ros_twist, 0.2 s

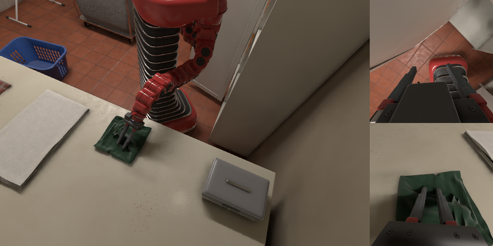R -476 -602 918, -63 -39 -67, -52 85 0, 25. L 407 169 697, 0 0 -100, 0 -100 0, 80. Camera -451 -1032 1750, 29 45 -84, 92 -38 12

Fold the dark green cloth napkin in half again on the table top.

right_twist: {linear: {x: 0.000, y: 0.000, z: 0.000}, angular: {x: 0.00, y: 0.00, z: 0.00}}
right_gripper: {position: 0.019}
left_twist: {linear: {x: 0.000, y: 0.000, z: 0.000}, angular: {x: 0.00, y: 0.00, z: 0.00}}
left_gripper: {position: 0.080}
